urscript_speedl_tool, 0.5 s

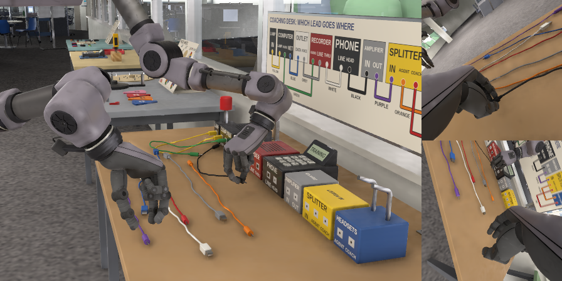R -115 363 839, 21 93 -30, 69 8 72, 29, tips 15 25 124, 22 69 125, 5 69 126, -11 40 67, -27 38 59. L 72 434 1272, 3 100 4, 86 -4 51, 7, tips 15 -36 124, 21 -58 125, 5 -57 125, -12 -42 56, -27 -39 52. Base. Camera 1291, 0 26 97, 100 0 0

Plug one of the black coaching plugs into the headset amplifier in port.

speedl(in_tool([0.000, 0.000, 0.000, 0.00, 0.00, 0.00]), a=5) # right
rq_move(178) # right
set_thumb([0.000, 0.000, 0.000]) # right
set_index([0.000, 0.000, 0.000]) # right
set_middle([0.000, 0.000, 0.000]) # right
set_ring([0.000, 0.000, 0.000]) # right
set_little([0.000, 0.000, 0.000]) # right
speedl(in_tool([-0.085, 0.006, -0.034, -0.04, 0.12, -0.65]), a=5) # left
rq_move(255) # left
set_thumb([0.000, 0.000, 0.000]) # left
set_index([0.000, 0.000, 0.000]) # left
set_middle([0.000, 0.000, 0.000]) # left
set_ring([0.000, 0.000, 0.000]) # left
set_little([0.000, 0.000, 0.000]) # left
set_base([0.000, 0.000, 0.000])
